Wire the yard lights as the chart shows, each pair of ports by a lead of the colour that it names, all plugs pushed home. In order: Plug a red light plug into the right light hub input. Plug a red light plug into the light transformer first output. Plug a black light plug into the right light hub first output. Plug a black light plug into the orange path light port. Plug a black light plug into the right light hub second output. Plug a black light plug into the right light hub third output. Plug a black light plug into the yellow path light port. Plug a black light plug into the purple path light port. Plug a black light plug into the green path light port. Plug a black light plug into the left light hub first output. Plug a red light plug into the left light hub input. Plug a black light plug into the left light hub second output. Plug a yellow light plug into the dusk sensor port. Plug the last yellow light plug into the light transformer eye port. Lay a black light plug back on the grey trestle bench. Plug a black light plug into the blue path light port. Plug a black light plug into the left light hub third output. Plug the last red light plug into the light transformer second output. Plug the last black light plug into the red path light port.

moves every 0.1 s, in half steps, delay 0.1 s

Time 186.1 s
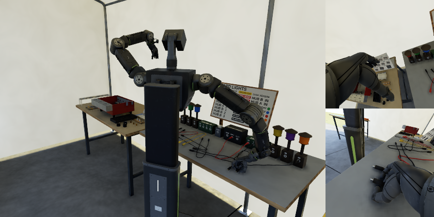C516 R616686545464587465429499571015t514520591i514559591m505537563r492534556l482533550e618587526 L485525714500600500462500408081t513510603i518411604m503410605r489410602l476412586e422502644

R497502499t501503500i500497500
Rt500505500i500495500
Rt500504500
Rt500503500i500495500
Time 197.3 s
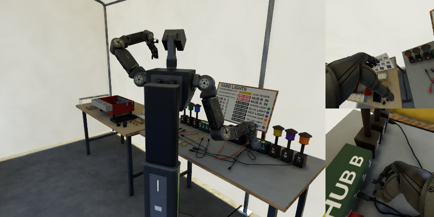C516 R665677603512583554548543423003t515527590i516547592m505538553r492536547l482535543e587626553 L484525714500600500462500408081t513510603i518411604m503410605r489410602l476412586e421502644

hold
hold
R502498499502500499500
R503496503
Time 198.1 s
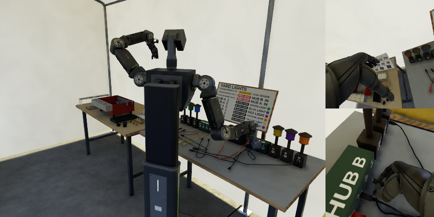C516 R666677604513583555548543424003t515527590i515547592m505538553r492536547l482535543e587626553 L484525714500600500462500408081t513510603i518411604m503410605r489410602l476412586e421502644

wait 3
R500498500
R503498501
R505498503
R506498505t500505498i501495497
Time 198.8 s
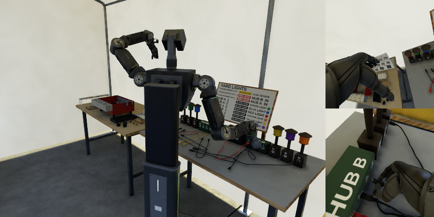C516 R667676604513583555548543424003t515527590i515547592m505538553r492536547l482535543e588626553 L484525714500600500462500408081t513510603i518411604m503410605r489410602l476412586e421502644

R506498505
R505498503
R505498503
R505498503
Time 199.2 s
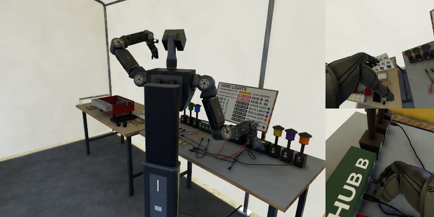C516 R668676605513583555548543424003t515527591i515547592m505538553r492536547l482535543e589626554 L484525714500600500462500408081t513510603i518411604m503410605r489410602l476412586e421502644

R505498503
R505500503
R505500503t500506497i501494497
R506500505t501507497i502493496
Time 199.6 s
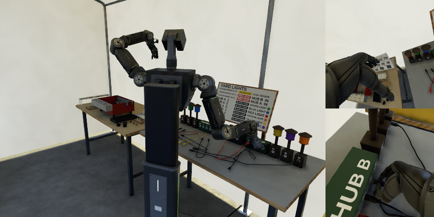C516 R668676605513583555548543424003t514527590i515547592m505538553r492536547l482535543e590626555 L484525714500600500462500408081t513510603i518411604m503410605r489410602l476412586e421502644

R506498506t501508497i501492496
R506498506t502509496i502491495
R506498506t502510495i502490494
R506500506t503511495i502489494
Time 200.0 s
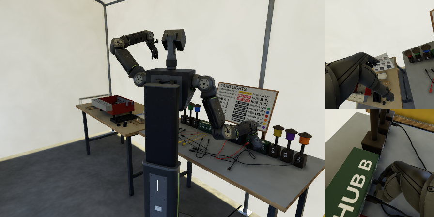C516 R669676606513583554548543424003t513528590i516547592m505538553r492536547l482535543e590626556 L484525714500600500462500408081t513510603i518411604m503410605r489410602l476412586e422502644

R507500508
R507500508i500488493
R507500508
hold
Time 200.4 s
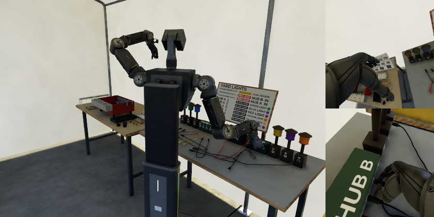C516 R670676606513583555548543424002t512528589i516548592m505538553r492536547l482535543e591626557 L484525714500600500462500408081t513510603i518411604m503410605r489410602l476412586e422502644

R500500500
hold
hold
hold
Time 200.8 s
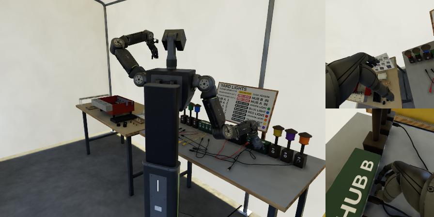C516 R670676606513583555548543424002t512528590i518548592m505538553r492536547l482535543e591626557 L484525714500600500462500408081t513510603i518411604m503410605r489410602l476412586e422502644

hold
hold
R497500499t501506498i499493497
Rt499500500i500499500
R495500497t500499500i500501500
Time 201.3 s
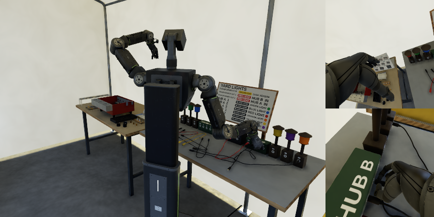C516 R670676606513583555548543424002t512528590i517548592m505538553r492536547l482535543e590626556 L484525714500600500462500408081t513510603i518411604m503410605r489410602l476412586e422502644

Rt500498500i500502500
R491500492t501498500i501502500
R488502487t500497500i501503500
R483502480t500494500i499508499m500499503r500499503l500498502
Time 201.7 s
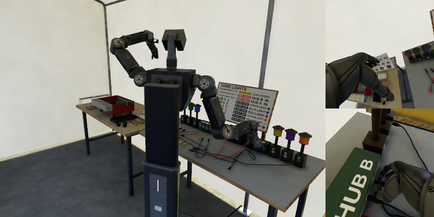C516 R669677606513583555548543424006t512526590i518550593m505538553r492536547l482535543e589626555 L485525714500600500462500408081t513510603i518411604m503410605r489410602l476412586e421502644

R483500478t501495500i498507499m500500505l500499502
R483500480t502498500m500500505r500498506l500498504
R488500487i498501500m500500505r500500504l500500503
R491502492i498500500m500499504r500500502l500500502
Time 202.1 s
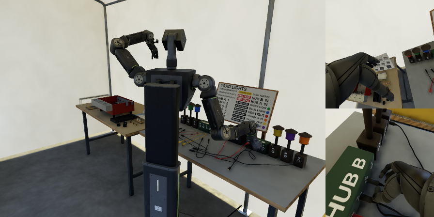C516 R666677603513583555548543424014t513521590i516557592m505537557r492534550l482534545e587626553 L484525714500600500462500408081t513510603i518411604m503410605r489410602l476412586e421502644

Rm500499503r500500503l501499503
Rm500500502
Rr500500502
Rm500500501r500500501l500500501
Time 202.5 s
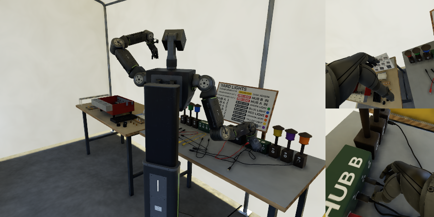C516 R665677602513583555548543424013t514521590i514557592m505537562r492534554l482533549e586626552 L484525714500600500462500408081t513510603i518411604m503410605r489410602l476412586e421502644

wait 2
R498500501t500504501i500495500
R499500503
Ri501495500
Rt501503500i501494500
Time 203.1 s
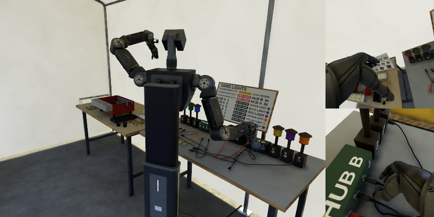C516 R665677603513583555548543424008t514524591i515553592m505537562r492534555l482533550e586626552 L484525714500600500462500408081t513510603i518411604m503410605r489410602l476412586e421502644

Ri501495500
Rt500502500i500494500
Rt500497500i501494500
Ri501495499
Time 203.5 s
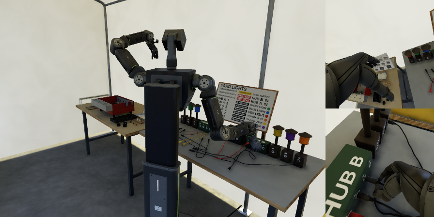C516 R665677603513583555548543424003t515527591i515547592m505537562r492534555l482533550e586626553 L484525714500600500462500408081t513510603i518411604m503410605r489410602l476412586e421502644

Rt500502499i500498499
Rt500507498i500496497m500500498r500500498l500501498
Rt501510496i501494495m500500497l500500498
Rr500500497l501500498
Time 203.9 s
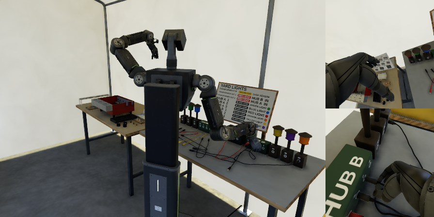C516 R665677603513583555548543424000t514527590i516543591m505537561r492534554l482533549e586626553 L484525714500600500462500408081t513510603i518411604m503410605r489410602l476412586e421502644

Rt501505498i501496498m500500497l501500498
R500498500t500504499i500497499r500500498
R503498503m500500497r500500498l500500498
R506500505r500500498l500500498
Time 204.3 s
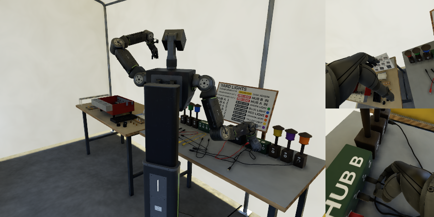C516 R665677603513583555548543424000t514528590i516544591m506537558r492534551l483533547e586626553 L484525714500600500462500408081t513510603i518411604m503410605r489410602l476412586e421502644

R506500506t501505498i501495498m500500497r500500498
R509500508t501506498r500500498l500501498
R511500509i501493497m500500498r500501498
R514500510t502508497i502492496m500501498
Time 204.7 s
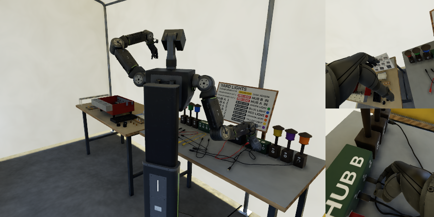C516 R665677603513583554548543423000t514529590i516544591m506537555r492534549l482534544e587626553 L484525714500600500462500408081t513510603i518411604m503410605r489410602l476412586e422502644

R514500510t502508496i502491495r500501499l500501499
R512500511t502510495i502490494r499501499
R512500511
R514498512
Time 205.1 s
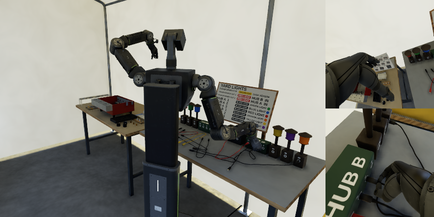C516 R666677603513583554548543423000t513530590i516544591m506538553r492535548l482535543e587626554 L484525714500600500462500408081t513510603i518411604m503410605r489410602l476412586e422502644

R517498515t502509496r500501499
R503500501
hold
hold
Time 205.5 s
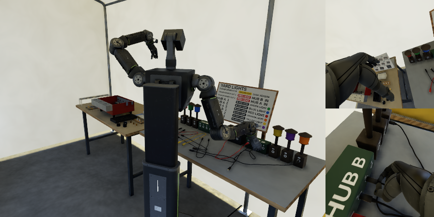C516 R666677603513583555548543424000t514530590i516544591m506538553r491536547l482535543e588626555 L483525713500600500462501408081t513510603i518411604m503410605r489410602l476412586e422502644

hold
hold
hold
R501498502
